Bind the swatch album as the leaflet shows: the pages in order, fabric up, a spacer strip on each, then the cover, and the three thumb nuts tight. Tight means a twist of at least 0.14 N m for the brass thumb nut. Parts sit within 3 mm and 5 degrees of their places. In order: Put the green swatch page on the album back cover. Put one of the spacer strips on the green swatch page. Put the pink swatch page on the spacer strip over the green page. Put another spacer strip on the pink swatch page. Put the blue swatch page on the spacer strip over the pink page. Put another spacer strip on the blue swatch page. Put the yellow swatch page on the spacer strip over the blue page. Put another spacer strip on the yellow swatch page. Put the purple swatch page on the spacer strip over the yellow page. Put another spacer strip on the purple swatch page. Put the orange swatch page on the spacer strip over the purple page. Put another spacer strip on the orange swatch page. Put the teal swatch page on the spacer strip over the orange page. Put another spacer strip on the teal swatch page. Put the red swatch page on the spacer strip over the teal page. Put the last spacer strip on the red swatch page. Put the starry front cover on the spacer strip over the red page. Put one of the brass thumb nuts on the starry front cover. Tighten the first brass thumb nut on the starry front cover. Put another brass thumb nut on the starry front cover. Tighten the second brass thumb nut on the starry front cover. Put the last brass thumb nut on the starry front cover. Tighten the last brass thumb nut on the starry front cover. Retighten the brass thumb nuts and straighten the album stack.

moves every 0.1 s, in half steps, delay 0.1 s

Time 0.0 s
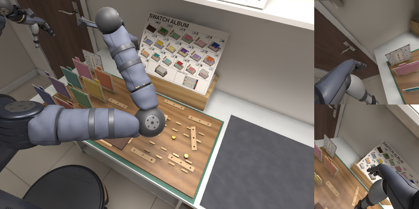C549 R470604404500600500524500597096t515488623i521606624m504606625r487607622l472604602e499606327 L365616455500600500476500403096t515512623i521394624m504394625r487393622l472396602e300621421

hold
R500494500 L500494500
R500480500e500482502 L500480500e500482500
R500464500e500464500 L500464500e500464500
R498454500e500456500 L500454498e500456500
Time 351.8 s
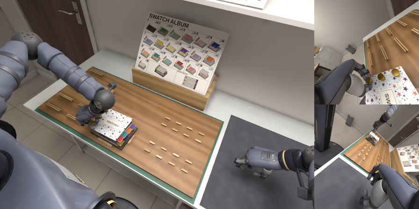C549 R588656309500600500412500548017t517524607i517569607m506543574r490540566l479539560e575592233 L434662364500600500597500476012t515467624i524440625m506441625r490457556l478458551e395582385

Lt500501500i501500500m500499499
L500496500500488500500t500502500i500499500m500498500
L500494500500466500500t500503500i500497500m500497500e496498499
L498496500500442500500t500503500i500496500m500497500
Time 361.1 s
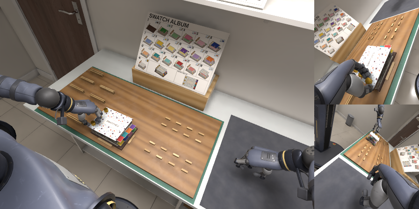C549 R588656309500600500412500548017t517524607i517569607m506543574r490540566l479539560e575593233 L434662364500600500414500449023t515472625i524434626m507434625r490460566l478461560e336591358

hold
hold
L500500502500484500500t500493500i500506500m500505500
L502498502500472500500
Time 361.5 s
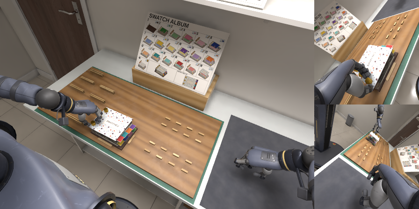C549 R588656309500600500412500548017t517524607i517569607m506543574r490540566l479539560e575593233 L434663364500600500415500447023t515472625i524434626m507434625r490460566l478461560e336591358

L500498502500484500500t500493500i499507500m499506500
L500500502500508500500t500499499i499507500m500506500
L500502500502534500500i500507500m500501500
L500502500500554500500t501489497i499504498m500503498l500500499
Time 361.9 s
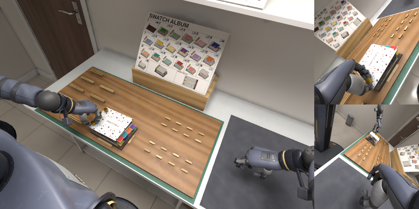C549 R588656309500600500412500548017t517524607i517569607m506543574r490540566l479539560e575593233 L434662365500600500420500440014t515469626i524441626m506439626r490460566l478461560e337592359

L498502500500564500500t501481495i499505497m499505497r500500497l501500497e489480490
L498500500500564500500t501477493i498507496m499508496
L500498502500564500500t500480493i498509496r500500497l501499497
L502498502500566498500m500509496r500500497l501500497
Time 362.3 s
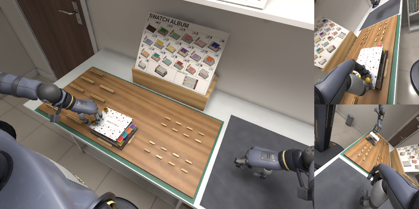C549 R588656309500600500412500548017t517524607i517569607m506543574r490540566l479539560e575593233 L434663364499600500402499479011t516466625i524441626m506440625r490460564l479461557e335589357

L504498503500568498500t499482494l500500498
L504498503498568500500r500500497l500500498
L502496500498576500500e536498535
L502496500500586498500r500499497l500499498
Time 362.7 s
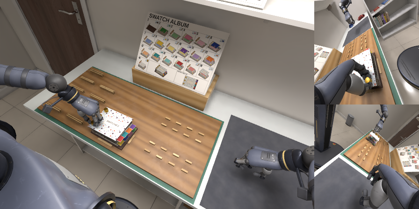C549 R588656309500600500412500548017t517524607i517569607m506543574r490540566l479539560e575593233 L434663365499600500404499528010t516466625i524441625m506440625r490460560l479461555e338588361

L502498498500594498500
L502498498498600500500e572502552
L500498498498604500500r500499498l500499498
L500498498500606500500
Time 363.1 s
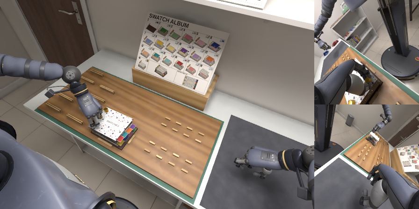C549 R588656309500600500412500548017t517524607i517569607m506543574r490540566l479539560e575593233 L434663365500600501443500582010t516466625i524442625m506440625r490459558l479460553e350589371

L500498498500604502500e589502542
L501498496500604502500t499481493i498509497r499498499
L500498498500604502500
L500498498500604502500e588488524
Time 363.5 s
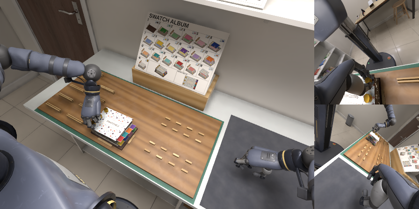C549 R588656309500600500412500548017t517524607i517569607m506543574r490540566l479539560e575593233 L434663365501600500517500599010t516466625i524442625m506440625r490458556l478459551e368590380

L500498498500604502500e582478519
L498498498500604500500
L498498498500582500500
L498496498502540502500
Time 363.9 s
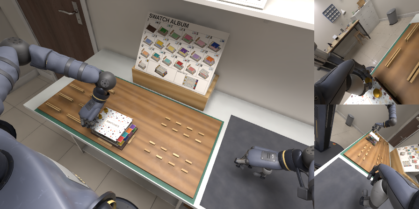C549 R588656309500600500412500548017t517524607i517569607m506543574r490540566l479539560e575592233 L434663365501600499585499553010t515466625i524442625m506440625r490457556l478459551e386587384

L498496498502512502500
hold
Lt498482494
L498498498500502500500t499491497i499504498m500505498
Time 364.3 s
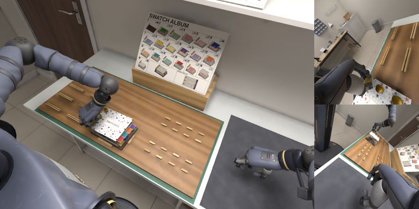C549 R588656309500600500412500548017t517524607i517569607m506543574r490540566l479539560e575592233 L434663365500600500590500544010t515466625i524442625m506440625r490457556l478459551e387587384

L496498497500506500500t501500500i500501500m500501500
L496496497500498500500t500501500i500499500m500498500
L498492500500480500500t500502500i500497500m500497500e494492499
L500494500500456500500t499502500i500496500m500495500
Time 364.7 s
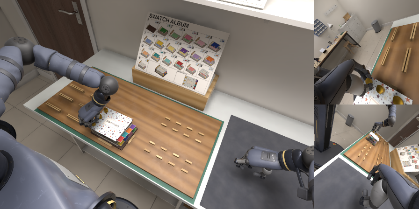C549 R588656309500600500412500548017t517524607i517569607m506543574r490540566l479539560e575592233 L434662364500600500589500545015t516470625i524441625m506439625r490457556l478459551e387587384

L500496500500434500500t499504499i500494500m500495500r500501502l500501501
L498500500500418500500m500497500r501503503l501503503
L498502500498408500500t500502499r500502506l501502505e439502488
L500500500498404500500r500501504
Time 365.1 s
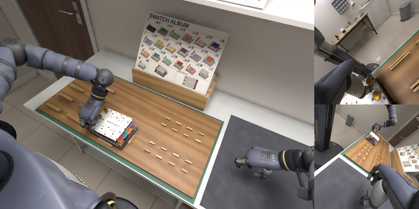C549 R588656309500600500412500548017t517524607i517569607m506543574r490540566l479539560e575593233 L434662364500600500547500588024t515473624i524435625m506434625r490460559l479461554e376588382

L500500500500402500500t500499500
L500500500500402498500r500500502l500500502
L500500500500402498500r500500502e416496465
L500500500500402498500r500500502l500500502
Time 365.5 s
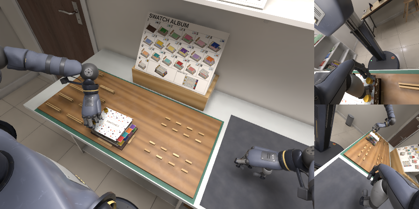C549 R588656309500600500412500548017t517524607i517569607m506543574r490540566l479539560e575593233 L434662365500600500484500599024t515473624i524434625m506434625r490460562l479461557e364589378

L500500500502400500500r500500502
L498500500502400500500r500500502l501500502
L500500500500402498500r500500502
L500500498500410498500l500500501
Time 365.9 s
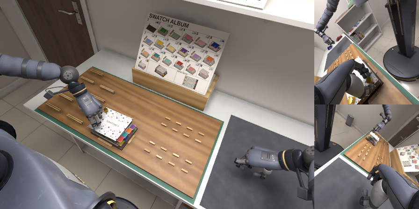C549 R588656309500600500412500548017t517524607i517569607m506543574r490540566l479539560e575592233 L434662365499600500421499561023t515472624i524434625m506434625r490460565l479461559e347588368

L500500498502422498500
L500500498502430498500
L500500498500432500500
L500502498500434500500
